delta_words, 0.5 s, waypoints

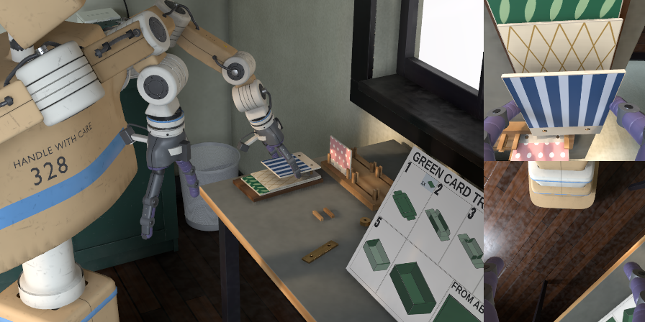R -133 702 1167, 0 100 0, 47 0 88, 126, tips 0 -74 146, 0 74 147. L 93 966 1817, 38 90 20, -47 0 89, 93, tips 0 56 146, 0 -54 147. Base. Camera 1015, -1 46 89, 100 2 0

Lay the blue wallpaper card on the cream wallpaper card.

R right 0 tipaway 0 L down 6 near 2 tipaway 0 close 14t500479500i500531498 B500500499
